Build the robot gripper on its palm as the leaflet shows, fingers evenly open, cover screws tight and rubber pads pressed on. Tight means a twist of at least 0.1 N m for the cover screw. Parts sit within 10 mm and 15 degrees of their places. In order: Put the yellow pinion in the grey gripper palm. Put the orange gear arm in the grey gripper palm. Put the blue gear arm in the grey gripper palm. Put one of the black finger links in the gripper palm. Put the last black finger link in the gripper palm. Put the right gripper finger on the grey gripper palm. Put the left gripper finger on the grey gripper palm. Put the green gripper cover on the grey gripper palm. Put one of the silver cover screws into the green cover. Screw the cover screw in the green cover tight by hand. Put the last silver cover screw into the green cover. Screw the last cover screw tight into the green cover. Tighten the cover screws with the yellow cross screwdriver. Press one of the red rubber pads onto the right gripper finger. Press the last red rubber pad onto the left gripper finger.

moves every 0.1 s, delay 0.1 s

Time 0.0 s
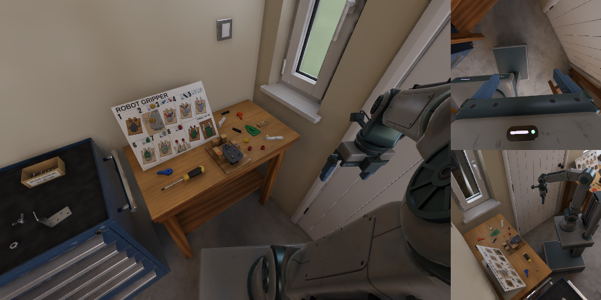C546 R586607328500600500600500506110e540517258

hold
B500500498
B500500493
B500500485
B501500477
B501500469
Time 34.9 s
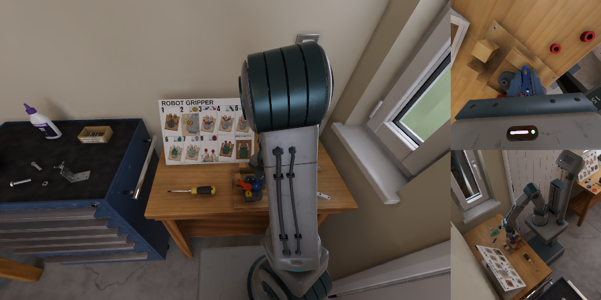C546 R536655355500600500574500433018e518526304

R505481506500494500500
R511476514500486500500
R521481527500474500500
R530490539500464500510
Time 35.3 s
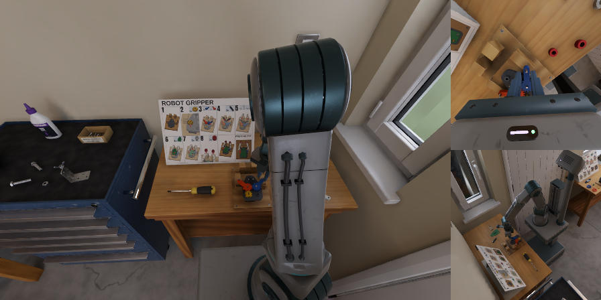C546 R538647357500600500581500441018e521524300

R534497547500458500500
R536500548501455500500
R535506545501456500500
R531512540501461500500
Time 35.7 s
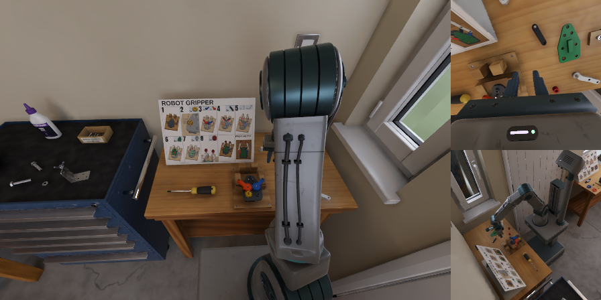C546 R552645376500600499600500498028e527529313

R521522529501473500500
R512529516501484500500
R505524507
R501513502500498499500
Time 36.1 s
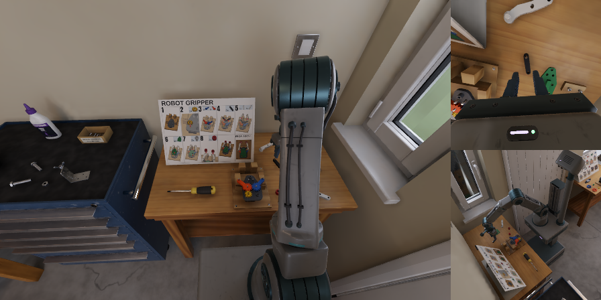C546 R562654389500600499592501540028e535538327

R499505500
hold
hold
hold
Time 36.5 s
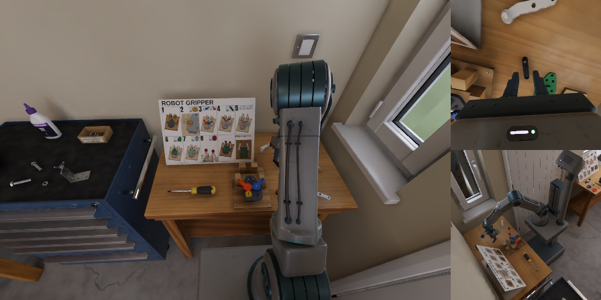C546 R562658390500600499591500541028e535540329

R500502500
R500505500
R500512500
R500517500501499500500
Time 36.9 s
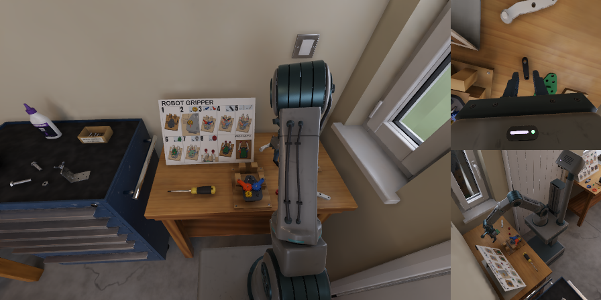C546 R562659390500600499591500541028e535540330

R500519500
R500517500e500509510
R500511500e499507507
R500505500e499503503
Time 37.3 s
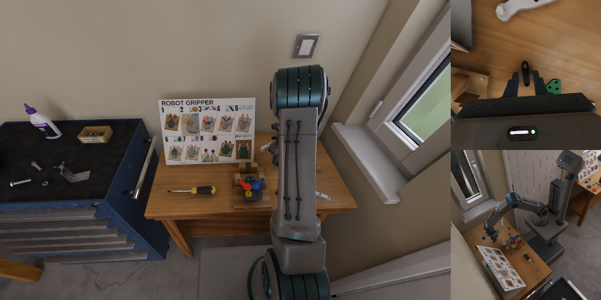C546 R562666390500600500591500542028e535544334

hold
hold
R500500500500500500472
hold
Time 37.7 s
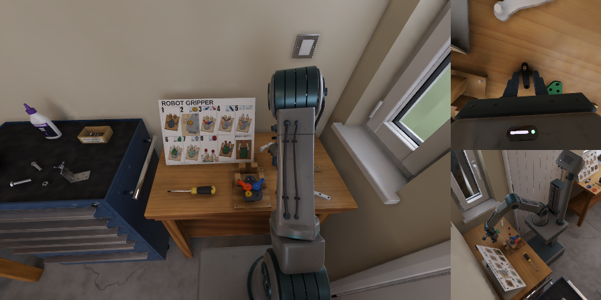C546 R562668390500600500591500542028e535544334

hold
hold
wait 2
R500495500
R499488499500501501500
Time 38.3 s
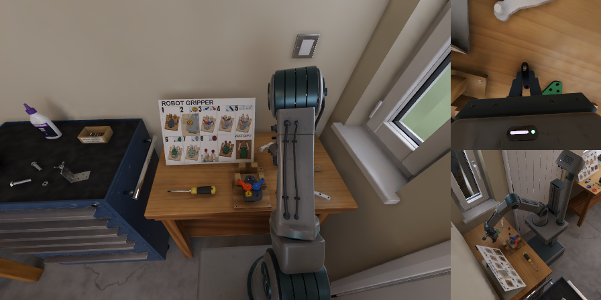C546 R562668390500600500591500542012e535544334

R496474496500505501500
R490463490500511500500
R478464479499524500500
R466473467499537500500
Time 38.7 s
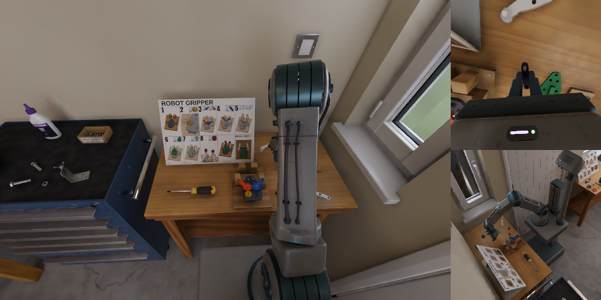C546 R560657388500600501594500534012e533538327

R458485460499546500500
R455494457499550500500
R459499460499547500500e473488468
R465501466499540500500e478492473
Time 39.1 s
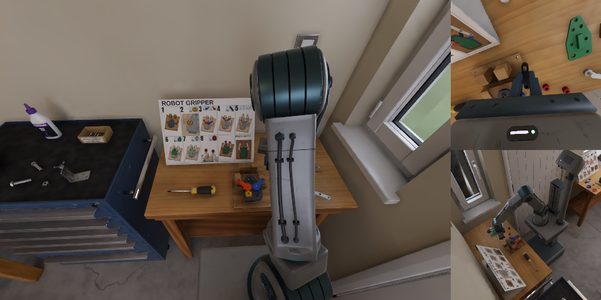C546 R543649372500600500596500471012e521529311

R477501478499527501500e488495482
R489500489500514501500
R496500496500505500500
hold
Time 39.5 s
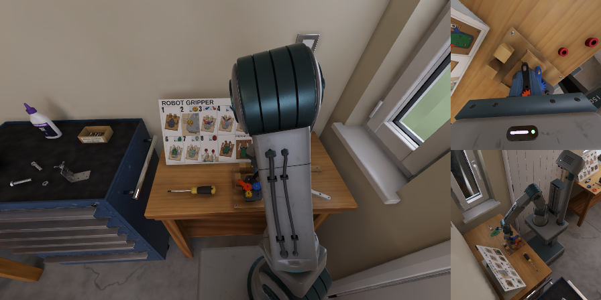C546 R532649361500600500575500434012e515526303

R500500500499500500500
hold
hold
hold
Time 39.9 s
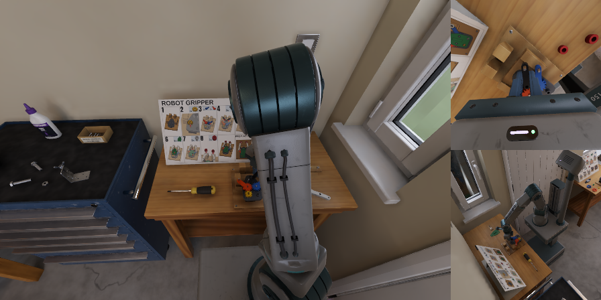C546 R532649361500600499574500433012e515526303

R500501500
R500502501
R500502501500499500500
R500502501
R500502500
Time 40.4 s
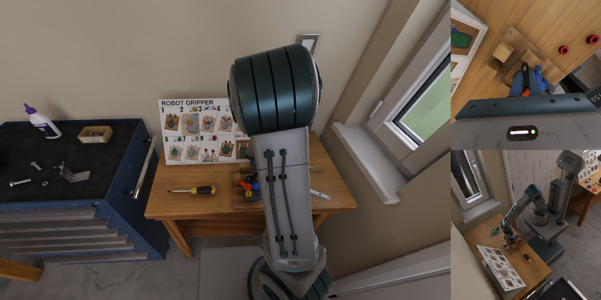C546 R532650361500600499575500434012e515527303

R500502500
R500502500
R500502500
R500502500
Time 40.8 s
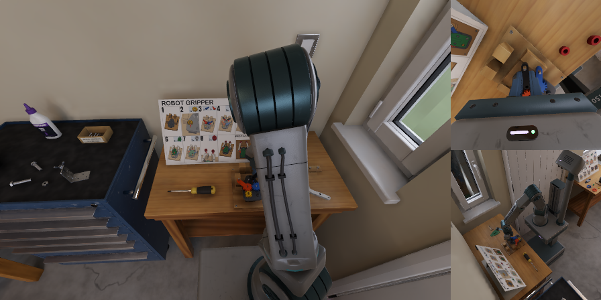C546 R532651361500600500575500434012e515527304

R500503499
R500504500
R500505500
R500505500
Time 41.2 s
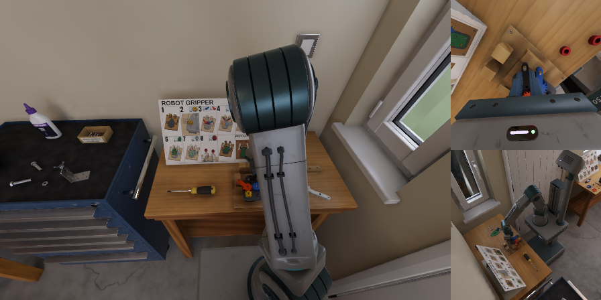C546 R532652361500600499575500434012e514527305

R500505500
R500504500
R500503500
R500502500500500500510
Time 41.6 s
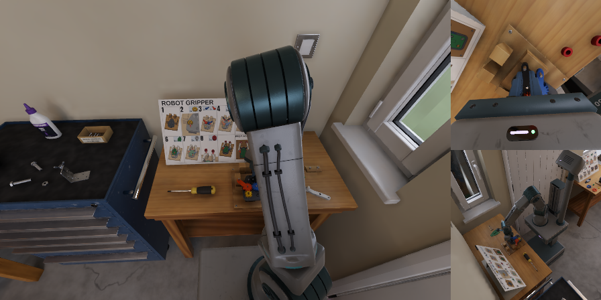C546 R532654361500600500575500434012e514528307

R500501500500500500505
R500500500
hold
hold
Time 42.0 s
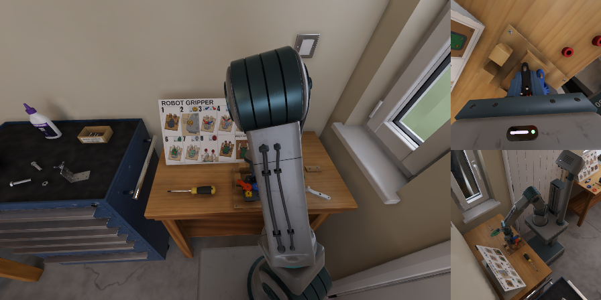C546 R532655361500600499575500434017e514528307

hold
hold
hold
R500495500
R501489501
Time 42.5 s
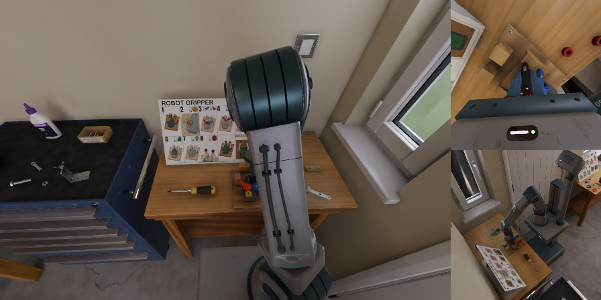C546 R532654361500600499575500434017e514528307

R504481505
R508476513501499499500
R514482525502498499500
R521491535502497498505
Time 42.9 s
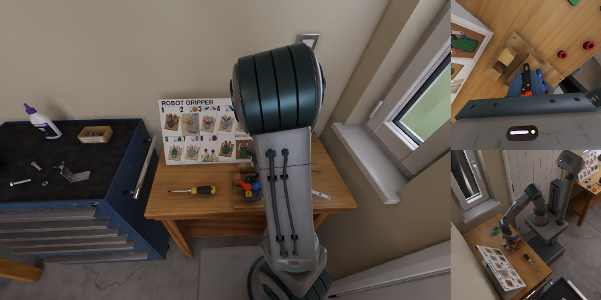C546 R534646365501600501576500435017e516526303

R525497544502496498500
R526499548503496498500
R526500551504496497500
R527500555504496497500
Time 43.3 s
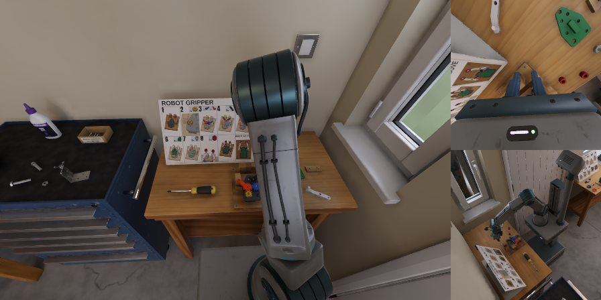C546 R545645384503600504579500439022e516532314

R526500558503496498500
R527500560504497498500e509530539
R526500563504497498500
R525502565504496498500
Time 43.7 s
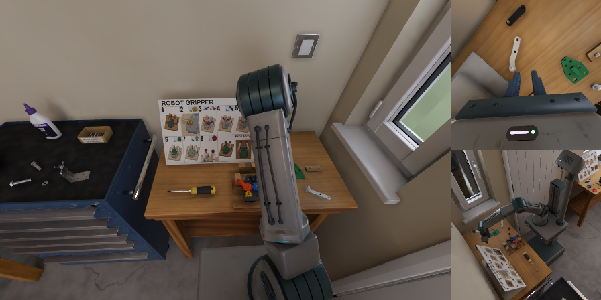C546 R556645410506599509582500443022e520543331

R523510558504496498500
R518519547503497498500
R510525530
R504527514
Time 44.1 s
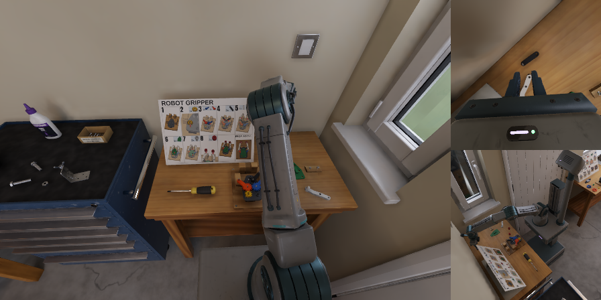C546 R565651432508599512585499448022e528560347

R501517505502500500500
R500507501
hold
hold
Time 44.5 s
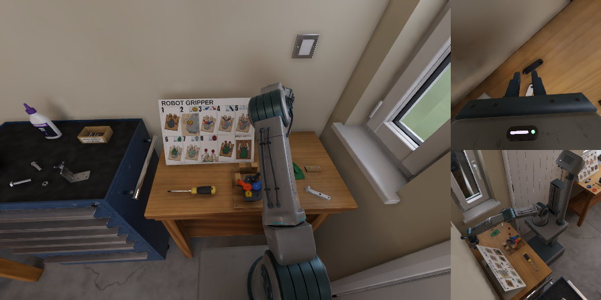C546 R565657435508599514585500448022e529566351

hold
R499500500
R498500500
R498502499500499500500
R498504499
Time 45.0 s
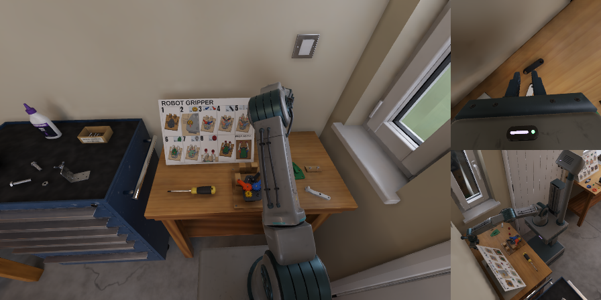C546 R565657434508599514585500448022e529566350

R498509499
R499513500
R500515500
R501513500
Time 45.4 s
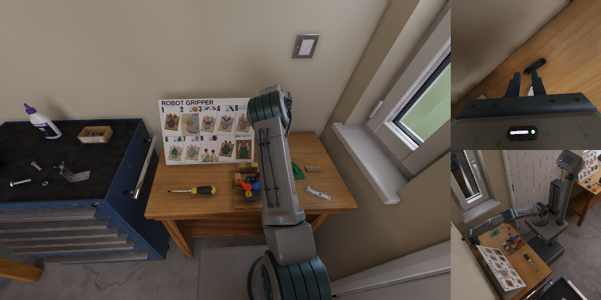C546 R564662434508599514586500449022e529567351

R500508500
R500504500
hold
hold
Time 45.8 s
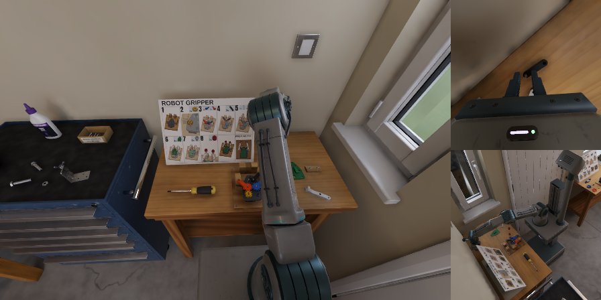C546 R564665434508599514586500449022e529569352

R499500500500500500478
hold
hold
hold
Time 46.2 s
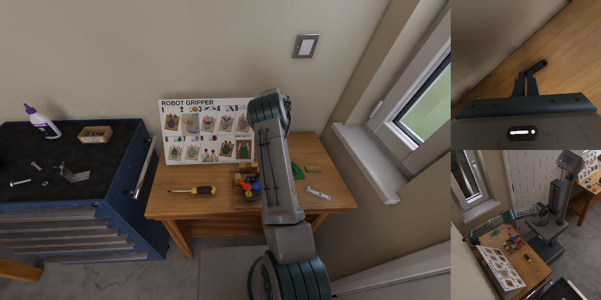C546 R564665434508599514586500449005e529569352

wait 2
R500498500
R501496499
R501494498
R503493495
R508494486
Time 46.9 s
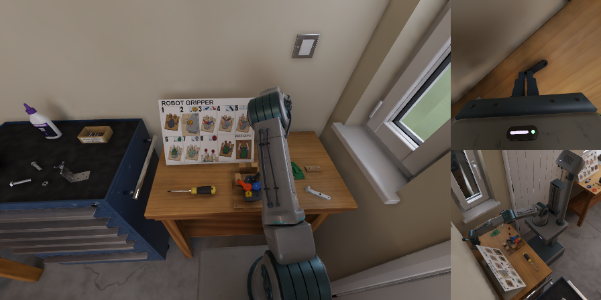C546 R564664434508599514586500449005e529568352

R513497477e499483490
R514500474
R511503477
R508505486
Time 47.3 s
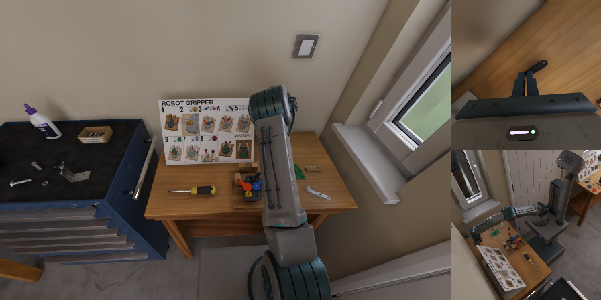C546 R569662426508599514586500449005e529562348

R504505495
hold
R499501500
hold
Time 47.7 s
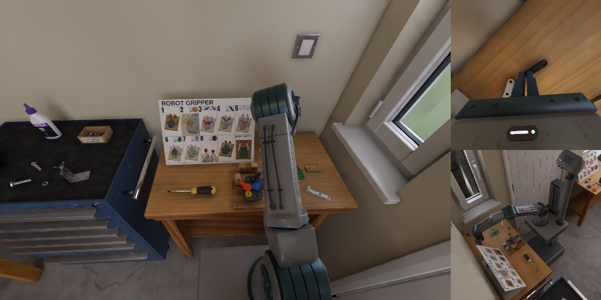C546 R571664422508599514586500449005e530560347

hold
hold
R500501500
R500502500
hold
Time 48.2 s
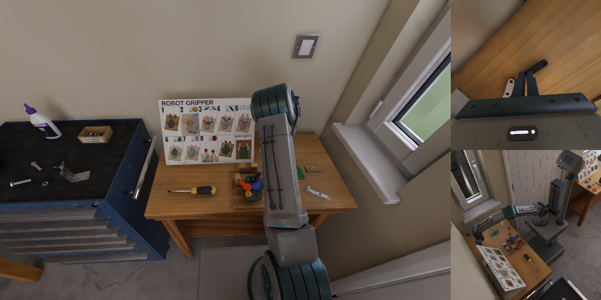C546 R571664422508599514586500449005e530560347

R501501500500500500510
hold
hold
hold
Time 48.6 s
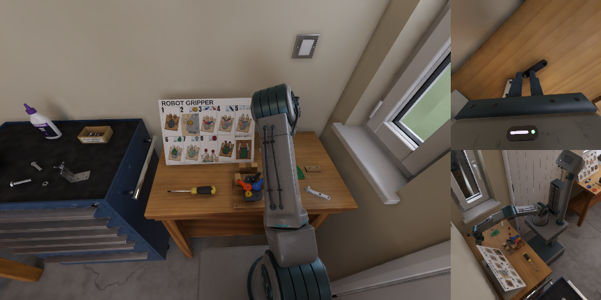C546 R571665422508599514586500449015e530561347

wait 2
R500497500
R500492500500498500500
R500485500500492500500
R500482500499484500500
R501487500497471501500
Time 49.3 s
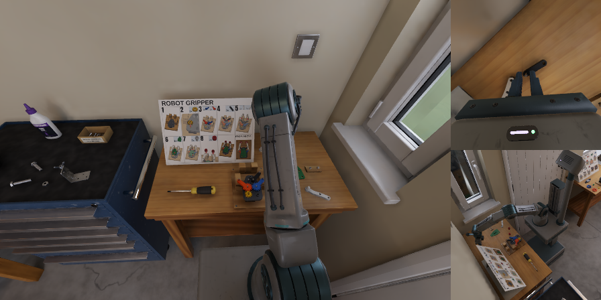C546 R571661422508599515588500453015e531559346

R503493500496458501513
R504498500496450500500
R503499499496447500500
R504499499496446499500e522506502
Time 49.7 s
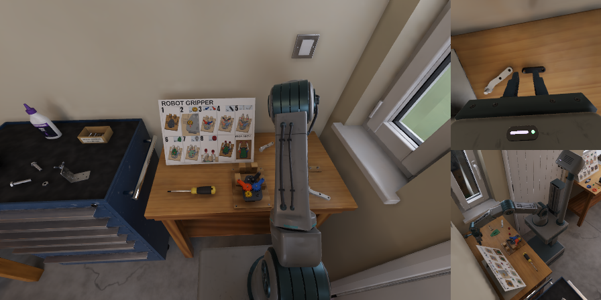C546 R572658422499599511600500509028e541556345

R505500499497445498500e518507502
R504501499497445497500e516507502
R505500500497446497500e514506502
R506500500498452497500e511504501
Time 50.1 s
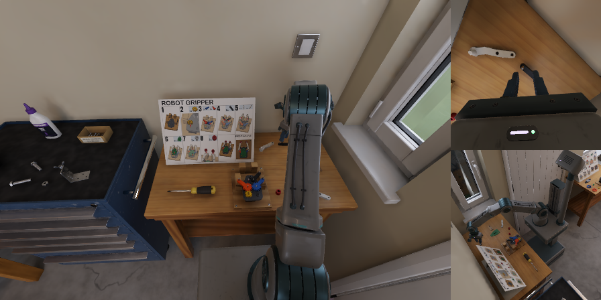C546 R574657422496600503561500579028e550559345

R505500500499460497500
R502500500500473498500
R501500500500486499500
R501500500500494499500
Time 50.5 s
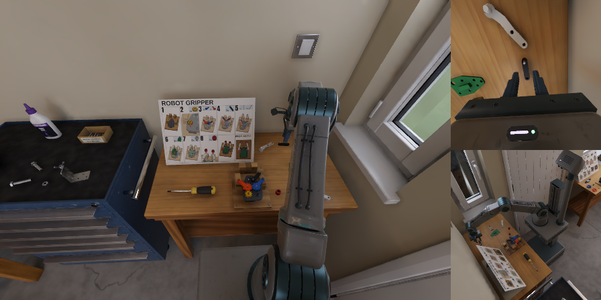C546 R576658422499600500506500600028e553560345

R500500500
hold
hold
R500502500500501500500
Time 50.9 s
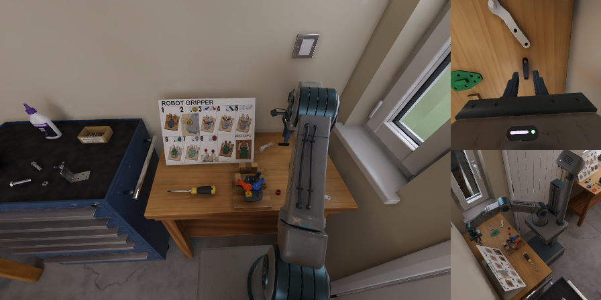C546 R576658422500600500501500600028e554560345

R500505500
R500512500500501500500
R501518499500502500500
R501519499
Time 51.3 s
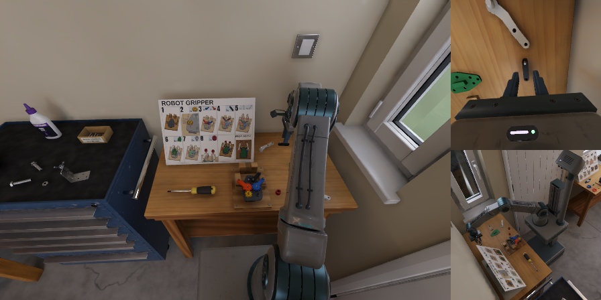C546 R576660422500600500502500600028e554561346

R500516500
R500511500
R500505500
R500501500
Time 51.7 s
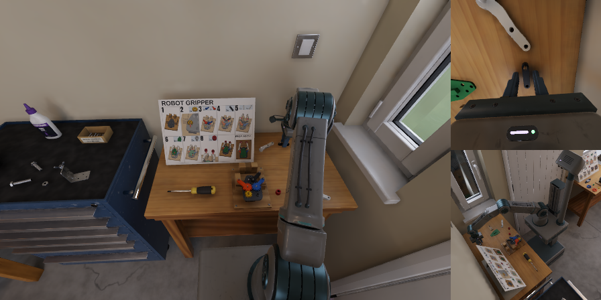C546 R576667421500600499503501600028e554564348

hold
R500500500500500500472
R500500500
hold
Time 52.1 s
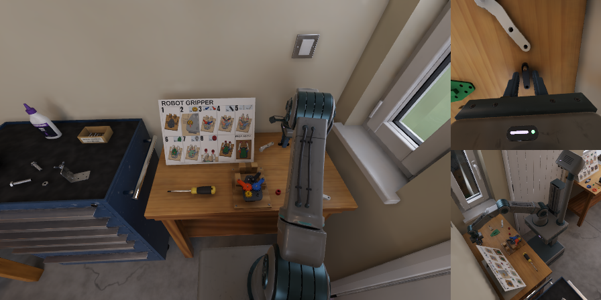C546 R576668421500600499503501600013e554565348

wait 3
R500495500
R499488499
R497474497500501500500
R492461492500503500500
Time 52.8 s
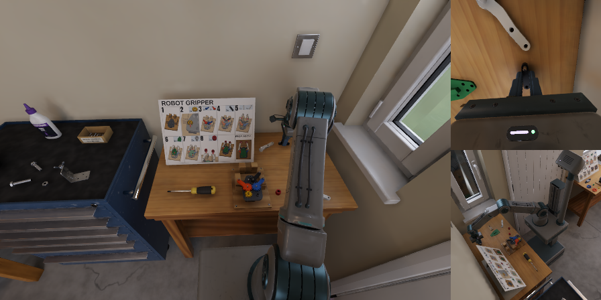C546 R576665421500600500503500600012e554563347

R482457480500506500500
R472461469500509500500
R464475461500512500500
R459488457499515501500
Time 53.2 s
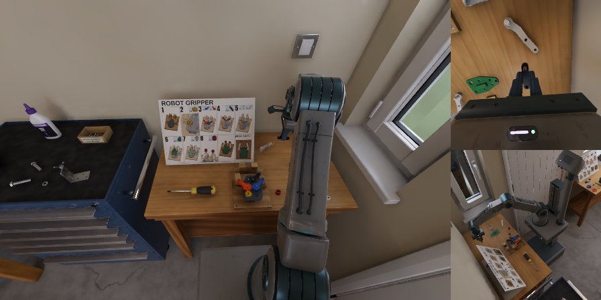C546 R569648414500600500512500599012e548549337

R457496455499515501500e472471469
R458499454499515500500
R458500454499515500500
R458500455499515500500
